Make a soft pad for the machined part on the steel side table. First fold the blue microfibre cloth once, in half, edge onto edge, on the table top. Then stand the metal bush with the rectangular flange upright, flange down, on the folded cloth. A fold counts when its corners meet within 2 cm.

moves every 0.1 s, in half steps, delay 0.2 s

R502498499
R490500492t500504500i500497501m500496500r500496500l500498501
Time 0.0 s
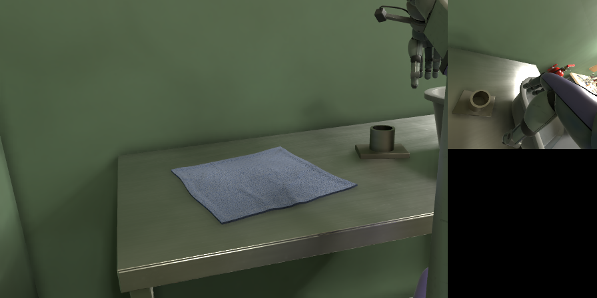C518 R605545500500600500553500585093t515490622i521603619m504605623r487605619l472601598e596508453

R471504481499502498500t500507500i500494502m500493500r500493500l500495503
R448508467t500510500i500491503m500490500r500490500l500493504
R430512457498504497500t500511500i500490503m500489500r500490500l500494503
R415514450498504497500t500511500i500489502m500489500r500489500l501493503
R409514447496504498500t500511500i500489501m500489500r500489500l501492503
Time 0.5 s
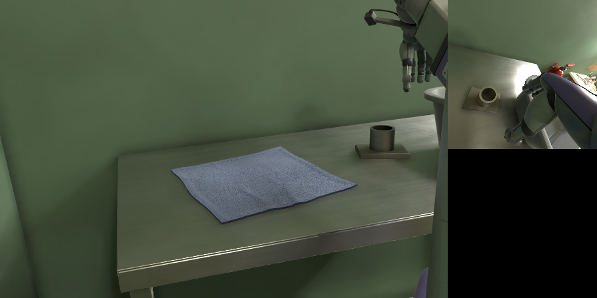C518 R597547495501600499554500584083t515498622i521596621m504597623r488597620l472596601e591509450

R408514445496504498500t500510500i500489501m500489500r500489500l501491503
R408516445496504498500t500507500i500490500m500488500r500489500l500490503
R408516445496504498500t500506500i500494500m500495500r500496500l500491502
R405516445495504496500t500505500m500495500r500496500l500498501
R410516446495504496500t500505500i500497500r500497500l500498501
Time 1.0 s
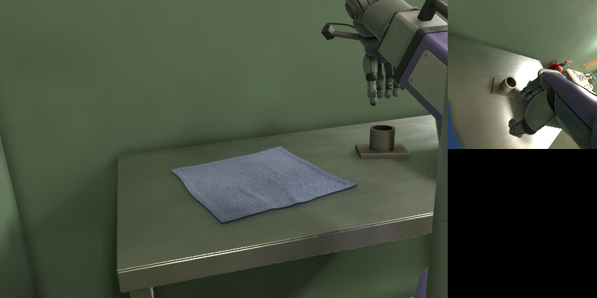C518 R571551480505600497557499582050t515514622i521579623m504579623r488580620l472582606e566514437

R419516452496504498500t500498500i500496500m500497500l500498500
R437514462i500499500m500499500l500501500
R455514474497502499500t500500499i500499500l500498500
R474510486t500501500
R490504495t500508499i500496500m500498500
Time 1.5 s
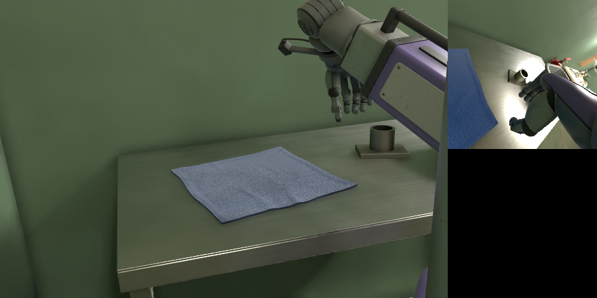C518 R553555469508600495560499580046t515515622i521576623m504576623r488577620l472581607e549517429

R499500498498500501500t500501500i500501500m500500499
Rt500502500i499500500
Ri500502500m500501500
hold
R503498498
hold
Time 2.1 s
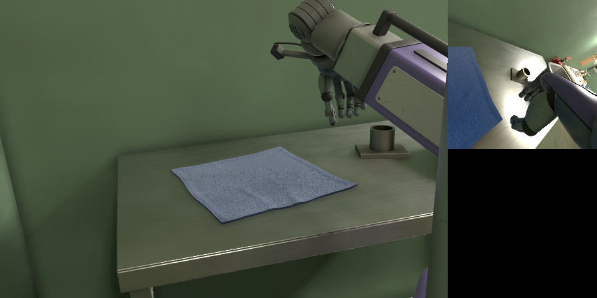C518 R551556469508599494560500580042t515519622i521576623m504576623r488577620l472578607e547517429

R503496498
hold
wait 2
R503504501
R502514499e498516501
R502530499e498532501
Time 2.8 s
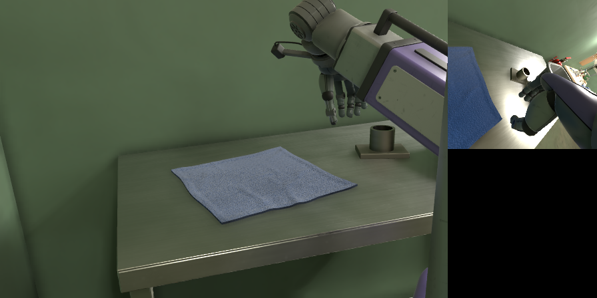C518 R551556468508599494560500580042t515519622i521576623m504576623r488577620l472578607e548517429

R502542499e500544500
R503552501e500552500
R502554499e500554500
R502552499e500552500
R502548499e500548500
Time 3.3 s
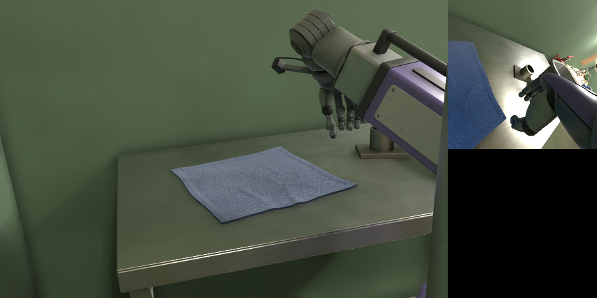C518 R551566468508599494560500580042t515519622i521576623m504576623r488577620l472578607e548529429

R502542499e498544501
R502538499e498540501
R502536499e498538501
R502534499e500536500
R502536499e500538500
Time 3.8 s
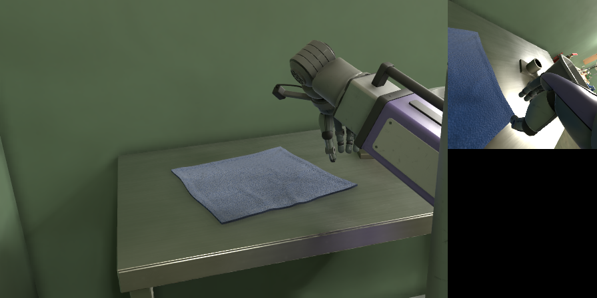C518 R551578468508599494560500580042t515519622i521576623m504576623r488577620l472578607e548540429

R503532501e499536503
R503522501e497526502
R502508499
hold
hold
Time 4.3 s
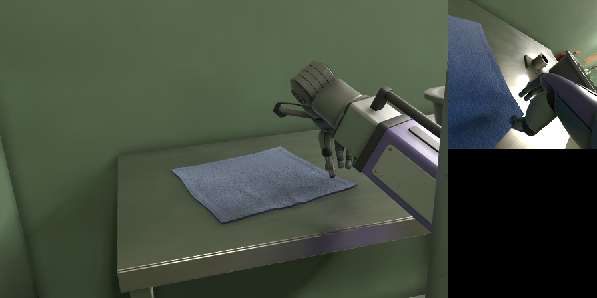C518 R551586468508599494560500580042t515519622i521576623m504576623r488577620l472578607e548547429

hold
hold
R502502499
R499506498
R495508496
R495510496
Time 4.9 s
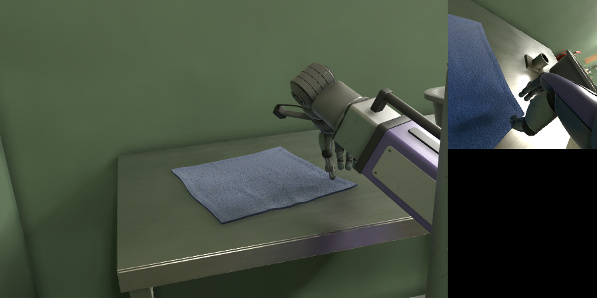C518 R551586468508599494560500580042t515519622i521576623m504576623r488577620l472578607e548547429

R496510498
R499510498
R499510498
R502510499
R502510499
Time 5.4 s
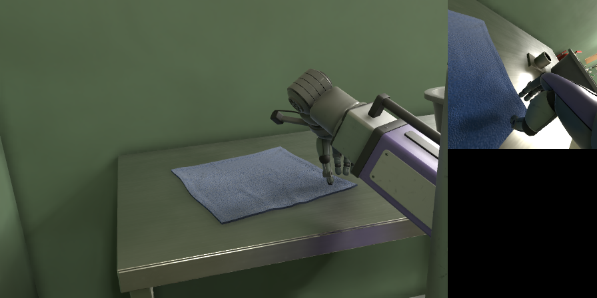C518 R550589468508599494560500580042t515519622i521576623m504576623r488577620l472578607e547550429

R503510501
R502512499
R502512499
R502498499
hold
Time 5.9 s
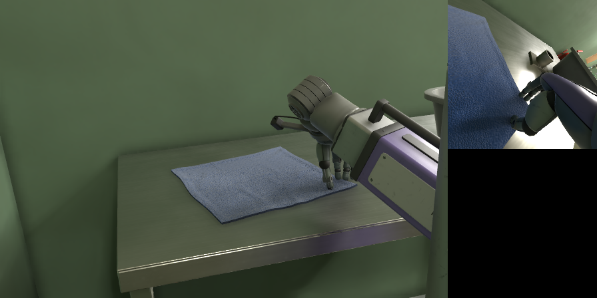C518 R550592468508600494560500580042t515519622i521576623m504576623r488577620l472578607e547552428

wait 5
R502502499
Ri500501500
R503504501
Rr500499500l500497501
Rr500497500
R502504499t500506499i500497500m500498500r500494500l500495501
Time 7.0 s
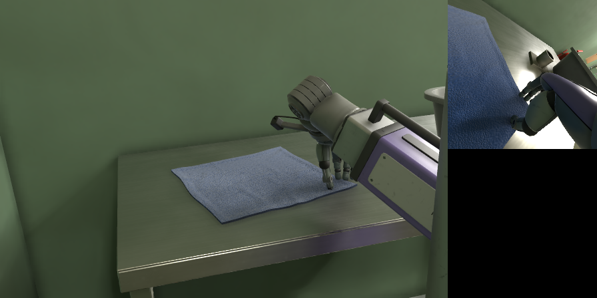C518 R550592468508600494560500580042t515519622i521576623m504576623r488577620l472578607e547552429

Rt501512498i500494500m500497500
Rt501516497i500492499m500496499
Rt501514497i500492499m500496499r500497500l500498500
R502504499t501510498i500492499m500495499r500496500l500496500
R502504499m500495500
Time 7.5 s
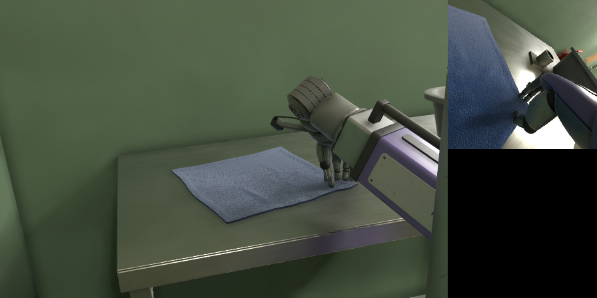C518 R550592468508600494560500580023t516533619i521569622m504572622r488570620l472572608e547552428

R502504499i500495500m500496500r500496500l500496500
Rt500500501i500497500r500497500l500497500
Rt499498501i500499500m500498500r500496500l500496500
R502506499t500500501i500498500m500498500
Rr500497500l501497500
Rt500505499i500496499m500497500
Rt500507498i500494499m500497500r500498500l500498500
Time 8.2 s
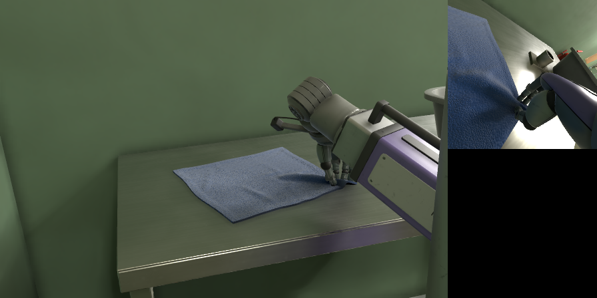C518 R550592468508600495560499580012t516537619i521563622m504565622r488562620l472564608e547552428

R501504497m500497500l500498500
Rt500505498i500496499m500497499r500498500l500498500
Ri500496499r500498500l500498500
R503506498t501505499i500495499m500498500r500498500l500498500
Rm500498500
R502504499r500499500
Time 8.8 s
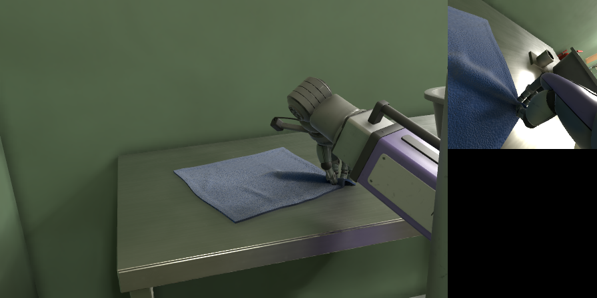C518 R550592468508600495560499580004t516542618i521560622m504561621r488559620l472561608e547553428

Rt500506498i500495499m500498500r500498500l500498500
Rm500498500
Ri500494499
Rt500508497i500493498m500496499r500498500l500498500
Rr500498500
R502498499500498500500l500498500
R501490502498492501500
R501482502498484501500
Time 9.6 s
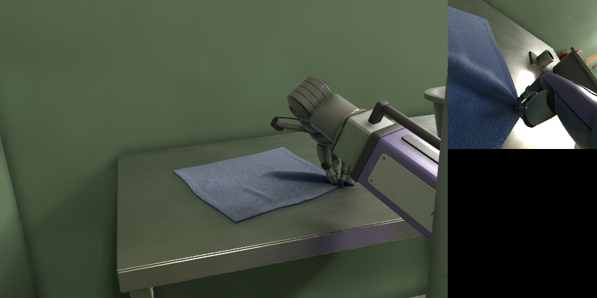C518 R550592468508600495560499580002t516542619i521559622m504558622r488556620l472557608e547552428

R500466504499476503500
R500454507499470503500
R498450516499464503500
R497450521499462503500
R497452528499464503500
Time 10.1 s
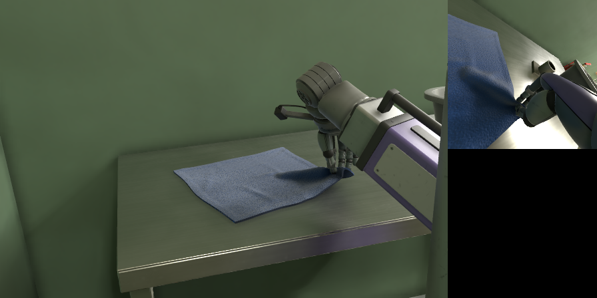C518 R549585469508600495544501590001t516542619i521559622m504558622r488555620l472556607e550547428

R495454532500464504500
R493460538500462504500
R493466540500462504500
R492470546500464504500
R491474549500464504500
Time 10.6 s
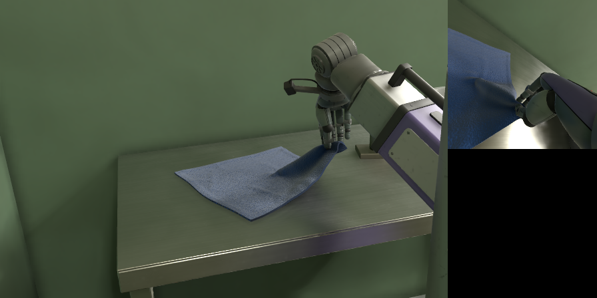C518 R547573479507600497508503600001t517542619i521559622m504557621r488555620l472556607e557535435

R490480551501462502500
R490488551501462502500
R489496550500464504500
R489500545500466504500
R492500529499480503500
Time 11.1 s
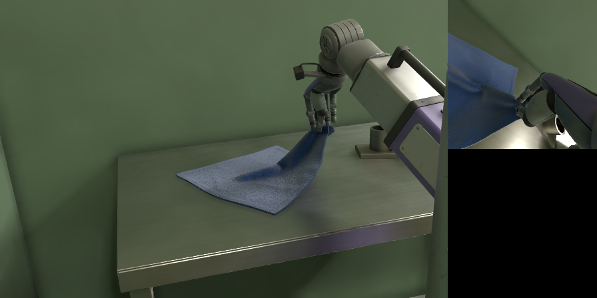C518 R544568492505600499475503597001t517542619i521559622m504557621r488555620l472556607e561531448

hold
R502500499501500502500
hold
hold
R499498503500498500500
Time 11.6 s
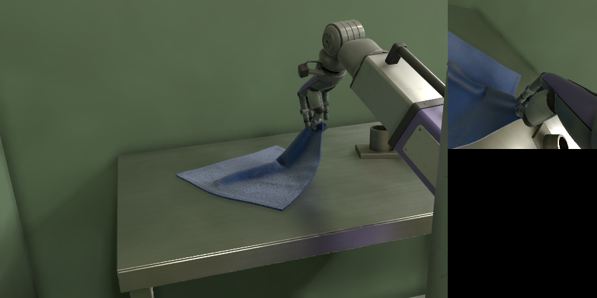C518 R543569496504600499466502594001t517542619i521559622m504557621r488555620l472556607e563531452

R490500521501484502500
R481504541501470502500
R476510551501464502500
R475516554500464504500
R476522551500464504500
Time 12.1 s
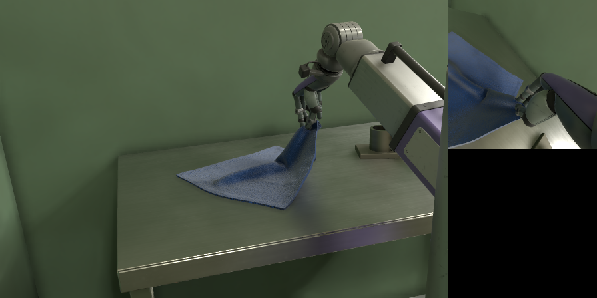C518 R539570503504600500450502587001t517542619i521559622m504557621r488555620l472556607e563531460

R476526551500462504500
R478530550499462503500
R478530547499462503500
R479528542501466502500
R483526537502470503500
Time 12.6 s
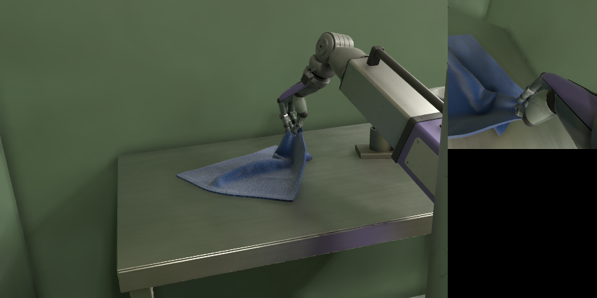C518 R532577516501600500425501566001t517542619i521559622m504557621r488555620l472556607e563537479

R487522528499478503500
R489514519499486503500
R494506509
R499500503501498502500
hold
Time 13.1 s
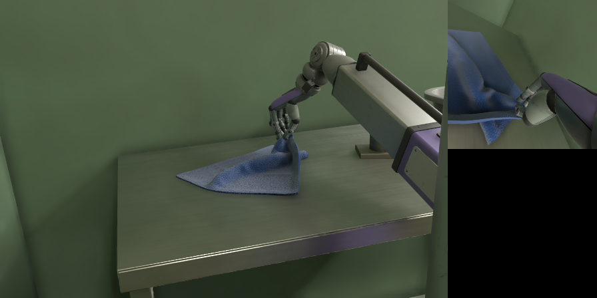C518 R529582523500600500414500551001t517542619i521559622m504557621r488555620l472556607e562541490

hold
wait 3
R499498503500496500500
R499498506500490500500
R498498511500484500500
R496498517500482500500
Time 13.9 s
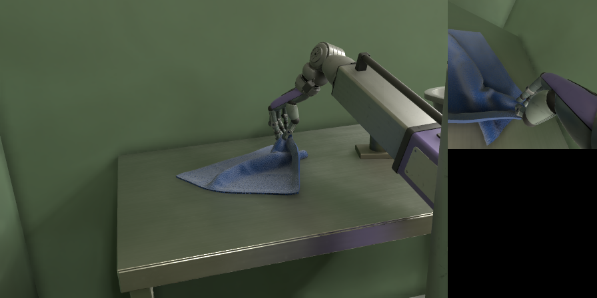C518 R528582524499600500413499549000t518542619i521559622m504557621r488555620l472556607e562541491

R496498519500480500500
R496498519500480500500
R495496515500482500500
R497496509500488500500
R499498503500494500500
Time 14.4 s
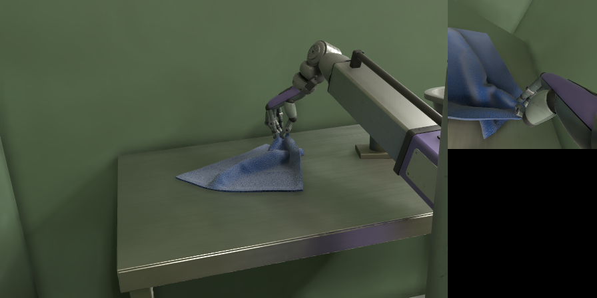C518 R527582529500600500406500535000t518542619i521559622m504557621r488555620l472556607e562541499

hold
R502498499
hold
hold
hold
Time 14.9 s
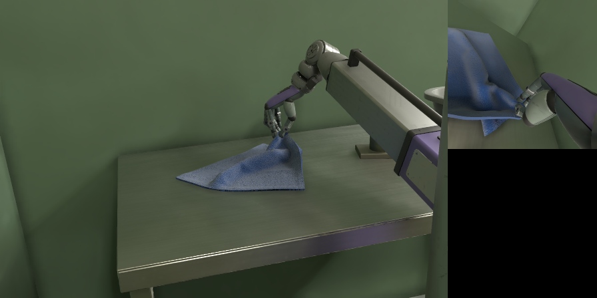C518 R527582529500600500405500531000t518542619i521559622m504557621r488555620l472556607e562540502

hold
R501498497
hold
hold
R501496497
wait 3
R496510500
R492522503
R491526504
R493522504
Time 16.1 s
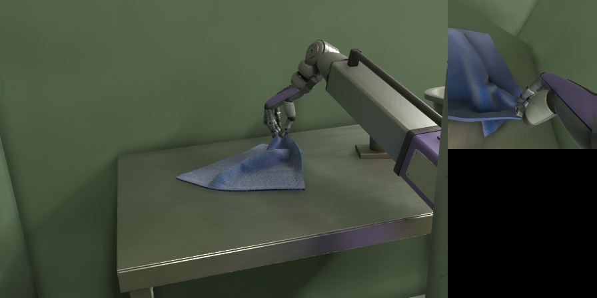C518 R526583529500600500405500531000t518542619i521559622m504557621r488555620l472556607e561541502

R497512502t499502499i499496499m500502501r500502500l500503500
R499504498t498494501i500502500m500506501r500507500l500508501
Rt497487503i500506501m500509502r500510500l500510500
Rt498487503i500507501m500507501r500509500
R502498499t498489502l501505500
